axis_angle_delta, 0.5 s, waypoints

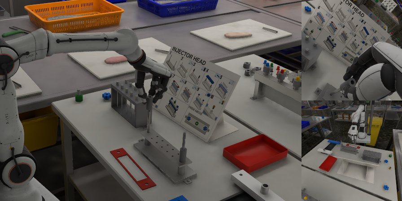R 594 -55 1067, 0 0 -100, 100 -9 0, 12, tips 22 47 176, 34 79 178, 9 82 178, -15 61 79, -31 60 72. Base. Camera -425 -1088 1811, 62 63 -46, 72 -69 4

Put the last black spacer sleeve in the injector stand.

position: 0.0 0.0 -4.6; rotation: 0.46 0.88 0.07 0.1; gripper: 0.0; thumb: 0.0 1.5 -0.4; index: -0.2 -0.6 -0.2; middle: 0.0 -0.9 -0.4; ring: 0.1 0.0 0.0; little: 0.1 0.0 0.0
base: 0.0 0.0 0.0
